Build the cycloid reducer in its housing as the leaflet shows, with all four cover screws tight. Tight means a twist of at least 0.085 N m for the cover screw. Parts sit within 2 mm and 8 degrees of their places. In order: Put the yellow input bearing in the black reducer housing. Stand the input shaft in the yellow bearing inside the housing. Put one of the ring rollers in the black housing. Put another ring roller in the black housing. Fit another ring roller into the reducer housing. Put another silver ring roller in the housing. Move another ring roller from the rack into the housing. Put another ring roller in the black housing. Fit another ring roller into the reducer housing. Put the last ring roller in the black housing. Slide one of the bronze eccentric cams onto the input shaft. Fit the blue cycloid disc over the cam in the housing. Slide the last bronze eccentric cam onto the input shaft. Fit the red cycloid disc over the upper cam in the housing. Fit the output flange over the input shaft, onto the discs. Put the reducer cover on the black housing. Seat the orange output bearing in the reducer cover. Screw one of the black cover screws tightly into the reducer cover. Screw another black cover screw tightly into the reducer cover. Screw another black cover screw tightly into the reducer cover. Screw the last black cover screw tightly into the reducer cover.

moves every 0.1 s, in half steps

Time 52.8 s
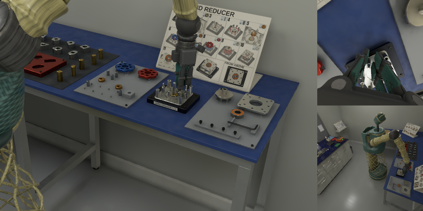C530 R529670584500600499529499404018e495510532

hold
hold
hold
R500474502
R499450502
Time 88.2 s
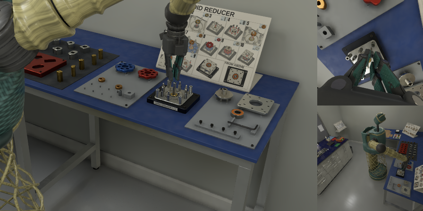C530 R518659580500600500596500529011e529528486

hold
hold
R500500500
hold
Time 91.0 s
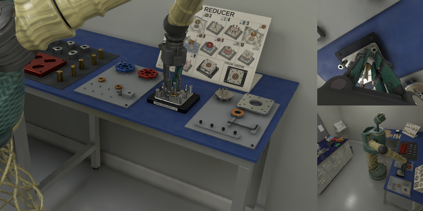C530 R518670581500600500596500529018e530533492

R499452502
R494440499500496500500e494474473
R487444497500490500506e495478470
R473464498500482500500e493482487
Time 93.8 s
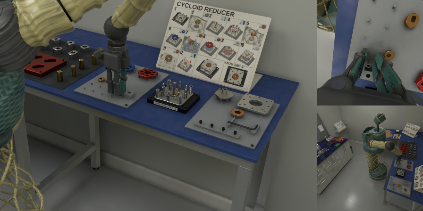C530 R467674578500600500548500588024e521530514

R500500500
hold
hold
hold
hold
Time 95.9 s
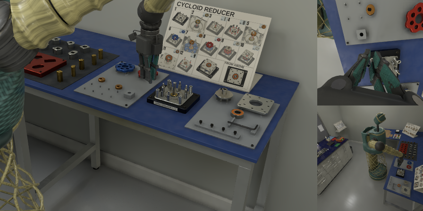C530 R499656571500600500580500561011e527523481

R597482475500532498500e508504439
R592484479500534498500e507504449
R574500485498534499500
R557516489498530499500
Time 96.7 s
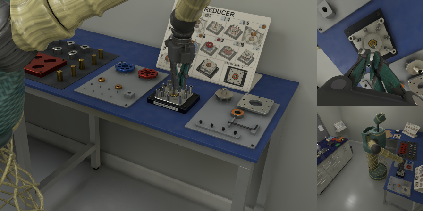C530 R523660565500600500596500529011e531527472

hold
hold
hold
R500500502
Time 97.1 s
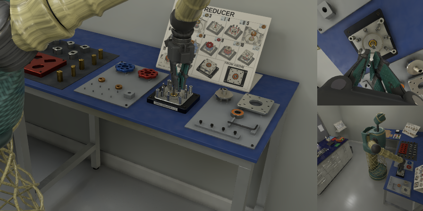C530 R523660565500600500596500529011e530527472

hold
R499502502
R499504502
R499508502
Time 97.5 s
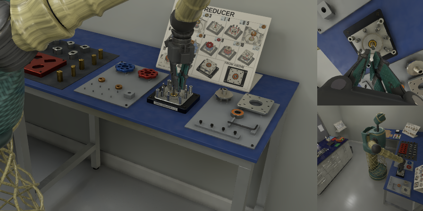C530 R523660566500600500596500529011e531527473

R500508500
R500506500
hold
hold
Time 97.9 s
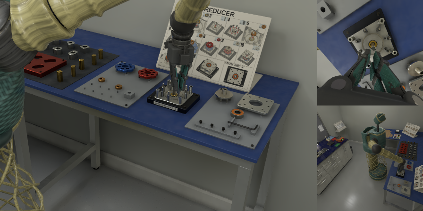C530 R523662566500600500596500529011e531527473

hold
R500514500e505512503
R500528500
R500534502
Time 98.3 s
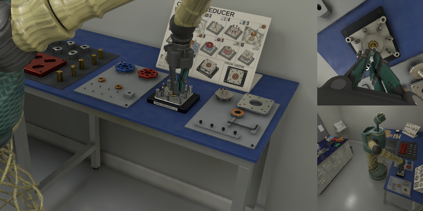C530 R523666566500600500596500529011e532529474

R500530502
R500522500
R500512500500500500514
R500504500500500500507
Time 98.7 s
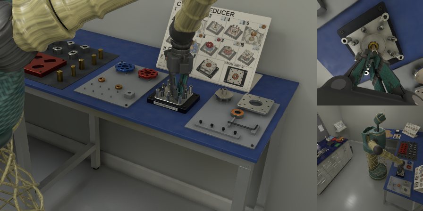C530 R523670566500600500596500528019e532531477

hold
hold
hold
hold
R499478502
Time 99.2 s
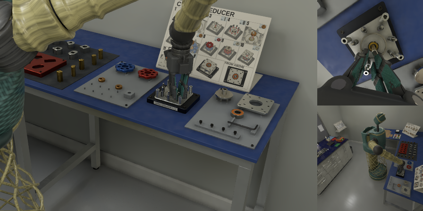C530 R523670566500600500596500529018e532531477

R499454502e495482477
R497442503e492478473
R493444504500502500520e489476478
R478458513500504500500e487476499
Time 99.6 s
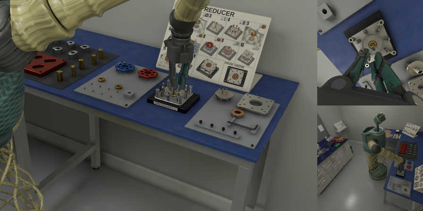C530 R522659566500600500596499528023e530527472

R458478522500506500500e487480526
R436496535500506500500e486482553
R422508543500506500500e484486572
R416514546498506500500e480488581
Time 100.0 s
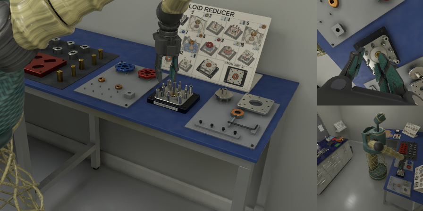C530 R512656572501600500597499524038e527522482

R416514546500506500500e476490584
R415518549500508500500e475494586
R415520549500508502500e473498586
R412520547500506502500e468498585
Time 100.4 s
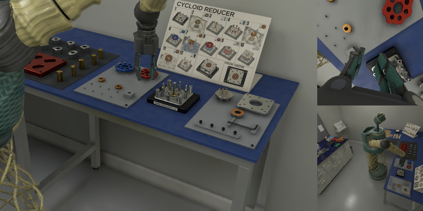C530 R493660582501600499598499519038e521521502

R411518543502506501500e462496585
R411518543500506500500e462500583
R412516547500506500500e460504583
R414518547500508502500e455504582
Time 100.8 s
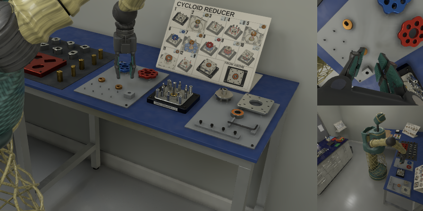C530 R472665593501600499599499514038e512520521

R416520546502508501500e455506578
R422518543502506500500e455510572
R429516537500506500500
R447522527500506502500
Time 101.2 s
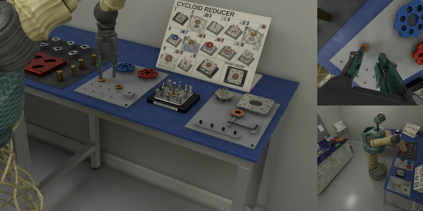C530 R456669602501600500600499509038e501522537

R467526516502506501500
R485516508
R496504501500502500500
hold
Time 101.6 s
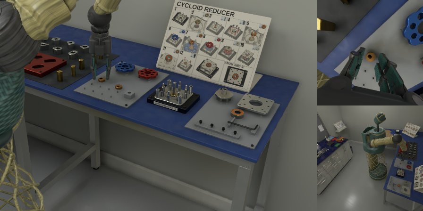C530 R450673605500600500600500505038e497524543

hold
R502510501
R503518503500502500500
R501516504e502514508
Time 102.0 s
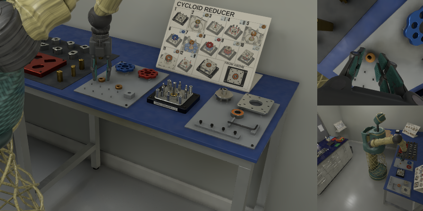C530 R450674605500600500600500505038e497525544

R500510502e505510503
R500506500
R500504500
hold
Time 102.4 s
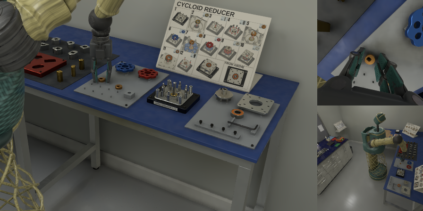C530 R450676605500600500600500504038e498526545

hold
R500500500500500500462
hold
hold
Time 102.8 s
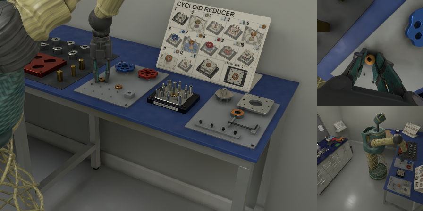C530 R450677605500600500600500504025e498526545

hold
hold
hold
R500478500
R500458500
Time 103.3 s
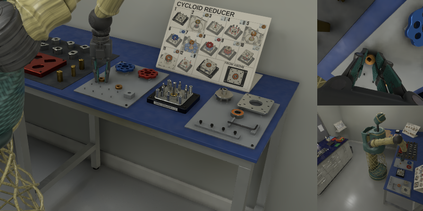C530 R450675605500600500600500504025e498525544

R500448498e508472472
R500450498e508476472
R500468500e504484481
R500490500e503496493
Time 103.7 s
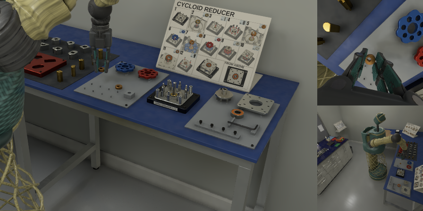C530 R450665605500600500600500504025e499520538

hold
hold
R521496491
R543492482500502500500
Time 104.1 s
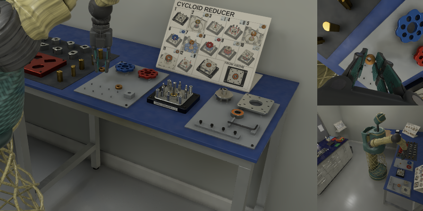C530 R452665604500600500600500504025e500520537

R563490471500504500500e537496448
R578490463500504500500e545498436
R584488462e547498429
R586488464500502500500e543498428
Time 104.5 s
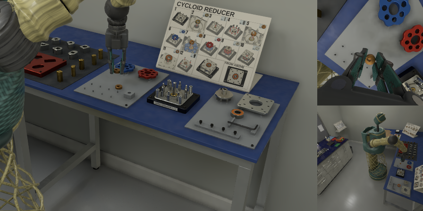C530 R466663598500600500600500502025e509519524

R586488462500504498500e539498429
R583488458500504498500e537500428
R583484458e534500424
R585484460500502500500e531502423
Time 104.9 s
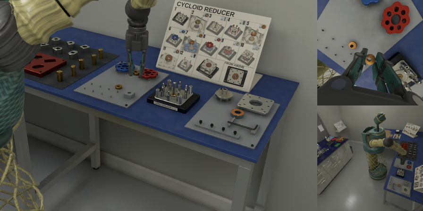C530 R487660589500600500600500499025e518519507

R585484460500504500500e528502426
R583484460e526504426
R581484461498504499500e523506431
R581488461498504499500e521510433
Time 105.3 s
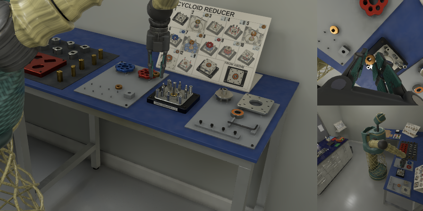C530 R506656580500600500600500497025e524520490

R576492466e517510443
R565498471500502498500e514510454
R545510481500504498500
R524518488
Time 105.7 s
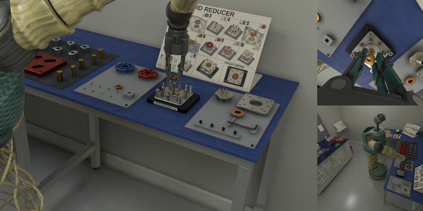C530 R519656574500600500600500495025e528523480

R509514496
R502504500
hold
hold
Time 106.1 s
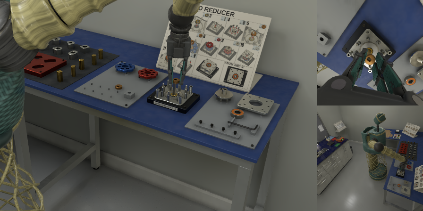C530 R521658573500600500600500494025e528524480

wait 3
R498498500
hold
hold
R499502502
R497504503
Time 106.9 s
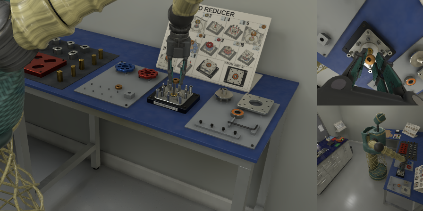C530 R521659573500600500600500494025e528524480

R499506502
R500508500
R500506500
hold
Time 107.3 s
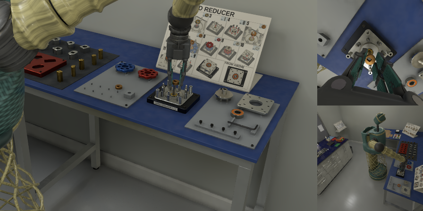C530 R521660573500600500600500494025e528525482

hold
R498512500
R498526500
R498532500
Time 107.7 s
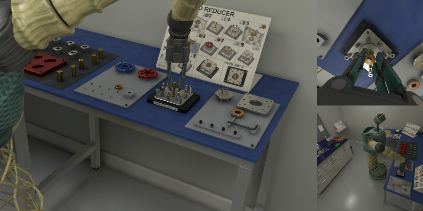C530 R521664573500600500600500494025e529526483

R499532502e509520510
R498532500e509522510
R500532498
R498522500
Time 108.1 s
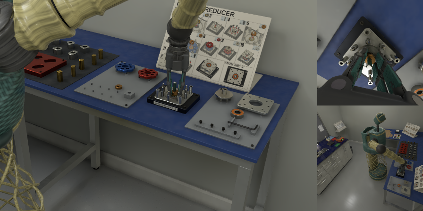C530 R521671573500600500600500494025e530530486

R496510501
R498502500
hold
hold
hold
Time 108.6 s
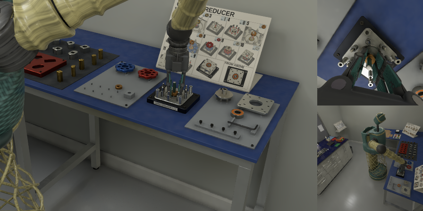C530 R521671573500600500600499494025e530530487

R498502499500500500515
R500502498500500500507
hold
R500500500
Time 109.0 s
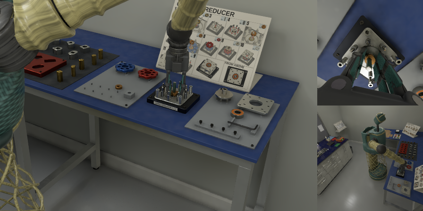C530 R521672573500600500600500494032e530531487

hold
hold
R498476499
R498452499
R498438499e492472467
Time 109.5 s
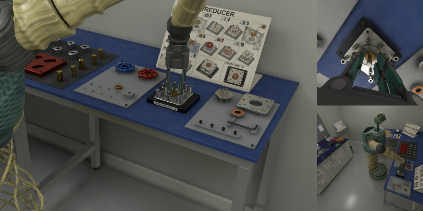C530 R521667573500600500600500494032e529527485

R495438503500500500540e493476471
R484452520500502500540
R474470537500504500540
R457490555498504500540
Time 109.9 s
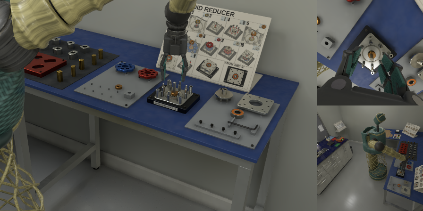C530 R518656576501600500600499493071e527522484

R446502568500504500526e482500574
R441512571500504500500e482506580
R437514572e479506585
R436514577500504500500e473506588
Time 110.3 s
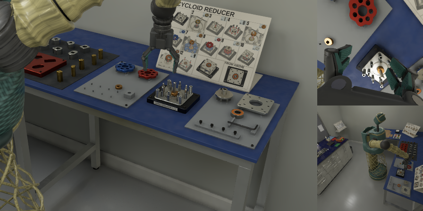C530 R505658592500600499600499490097e522523502

R438514578502504500500e472510584
R438516576502504501500e470512583
R440516576502504501500e468514581
R438520576500504500500e466520582
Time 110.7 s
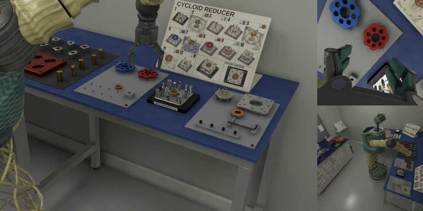C530 R491662609500600500599500487097e515525521

R439518574500504500500e464522576
R439518572502504500500e461520573
R440516569502504500500e462520568
R445520564502504500500e464524566
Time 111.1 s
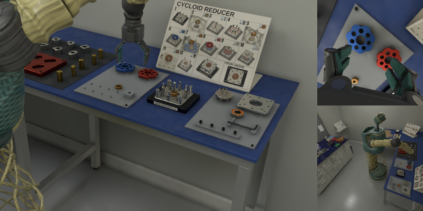C530 R478666624501600499599499483097e506530538

R452530556502504500500
R468534538
R484534518500502502500
R495520505
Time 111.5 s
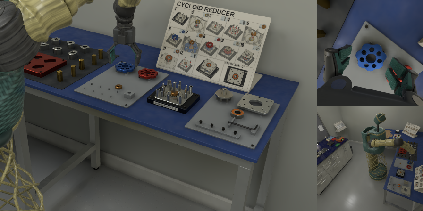C530 R470673633500600499598500481097e501536548

R500506500
hold
hold
R500500500
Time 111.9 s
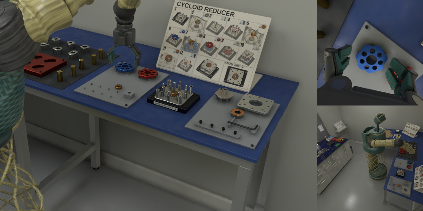C530 R470673633500600500598500481097e501536548

hold
R502500500
hold
hold
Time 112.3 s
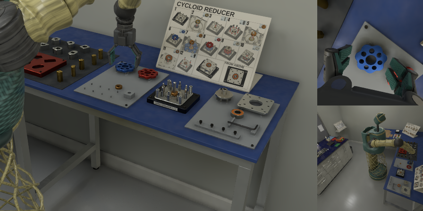C530 R471673633500600500598500481097e501536548

hold
R500504498
R500508498500502500500
R501508498
R501506498
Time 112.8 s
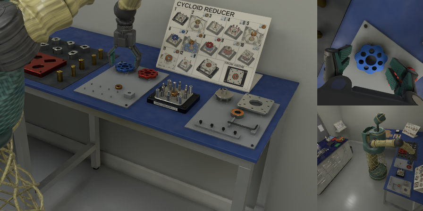C530 R471675633500600500598500480097e501537548

R500504500
hold
R500500500
R500500500500500500460
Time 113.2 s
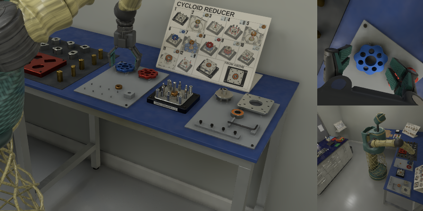C530 R471675633500600500598500480097e501537549

R500500500500500500460
R500500500500500500460
R500500500500500500460
R500500500500500500490
